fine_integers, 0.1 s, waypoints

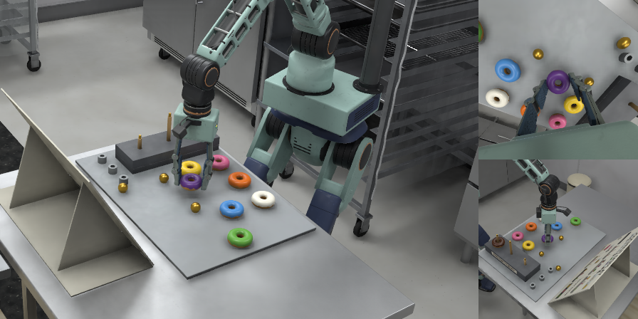R 572 7 54, 0 0 -100, 43 -90 0, 53. Base. Camera 1871 941 1098, -72 -45 -52, -57 81 9
57228,682,5423,30627,6856,28,5281,0,0,0

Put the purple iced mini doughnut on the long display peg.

57108,527,11777,30733,6660,38,5245,0,0,0
